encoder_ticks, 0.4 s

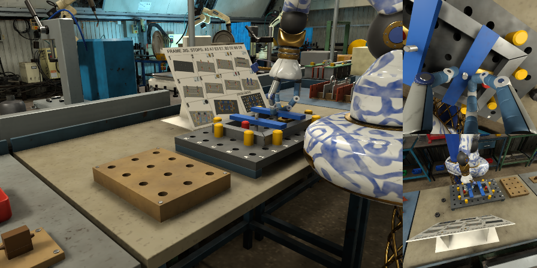R joints 33 21 -37 135 36 31 36, 210 -293 86, 10 0 -100, -72 -69 -7, 18, tips 0 -32 146, 7 8 142, -3 8 144. Torso joints 594. Base. Camera 432 638 298, 2 -96 -29, -100 -1 -2
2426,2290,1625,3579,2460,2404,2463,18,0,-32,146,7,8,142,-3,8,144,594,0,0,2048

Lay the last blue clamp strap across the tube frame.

2439,2299,1636,3579,2475,2398,2446,3,0,-8,136,-8,-5,130,12,-14,127,594,0,0,2048
